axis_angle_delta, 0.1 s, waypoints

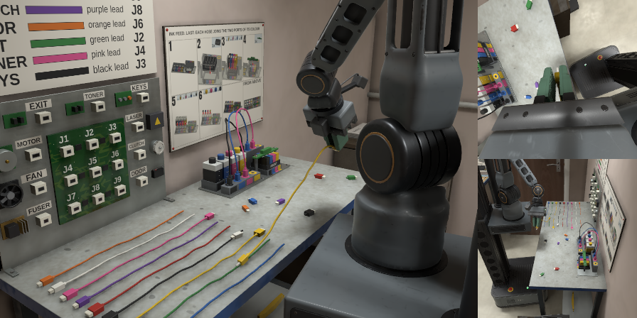R 229 -269 1025, -13 -52 -85, -94 33 -5, 11. Base. Camera 4 689 1301, 42 -85 -32, -90 -44 0

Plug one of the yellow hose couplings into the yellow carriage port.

position: 0.2 -4.2 -0.1; rotation: 0.27 -0.96 -0.04 15.5; gripper: 0.0
base: 0.0 0.0 0.0
